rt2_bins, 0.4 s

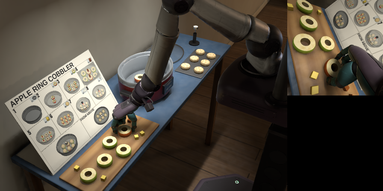R 443 304 27, 0 0 -100, 70 71 0, 34, tips 15 12 124, 15 78 125, 6 44 66, -10 41 58, -21 40 52. Base. Camera -172 1027 890, 47 -66 -59, -82 -57 -2

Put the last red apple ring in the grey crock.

0 129 124 166 128 128 128 204 128 128 128 128 128 128 128 128 127 128 128 128 128 129 127 128 128 128
